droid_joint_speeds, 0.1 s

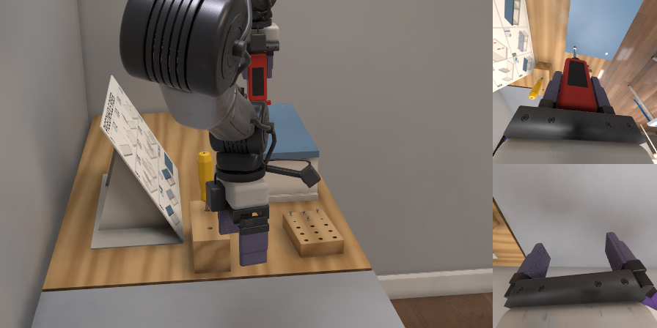R joints 11 61 -115 123 -12 -62 61, -21 -288 996, 0 0 -100, 72 -69 0, 94. L joints -50 57 -90 112 -55 -69 63, -295 286 1092, 0 1 -100, 82 57 1, 42. Torso joints 773. Base. Camera 439 -1121 1477, -45 82 -36, 88 47 -1

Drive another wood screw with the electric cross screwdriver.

[0.00, 0.00, 0.00, 0.00, 0.00, 0.00, 0.00, 0.00, 0.00, -0.01, 0.00, 0.00, 0.01, 0.00, -0.01, 0.66, -0.001, 0.000, 0.000, 0.00]
